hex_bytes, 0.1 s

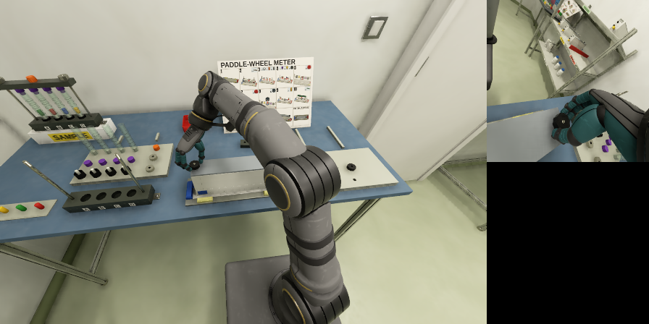R -144 390 358, 0 100 0, -76 0 -64, 26, tips 15 20 105, 21 58 106, 6 58 105. Base. Head -7 47. Camera 530, 0 73 68, 100 0 0

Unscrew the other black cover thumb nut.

8067FB7FB8067EBAAD9FF8027E28018028118017FF80D7FE800800800800800
